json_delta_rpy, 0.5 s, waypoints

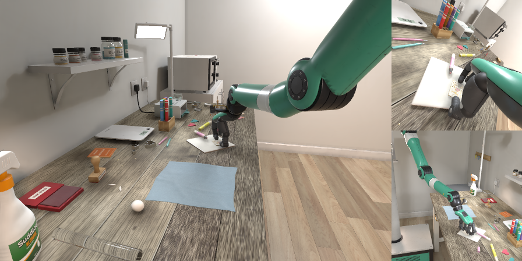R 421 -667 6, 1 -2 -100, 42 -90 3, 28, tips 24 25 134, 25 91 136, 9 55 80. Camera 337 301 401, 18 -93 -33, -98 -19 1

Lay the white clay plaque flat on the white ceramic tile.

{"arm": {"position": {"x": 0.0, "y": 0.0, "z": 4.0}, "rotation": {"roll": -0.2, "pitch": 0.1, "yaw": 0.6}, "grip": 0.27, "thumb": {"thumb_x": -0.1, "thumb_y": -3.1, "thumb_z": 1.2}, "index": {"index_x": -0.3, "index_y": 3.1, "index_z": 1.3}, "middle": {"middle_x": 0.0, "middle_y": 0.0, "middle_z": -0.1}}}
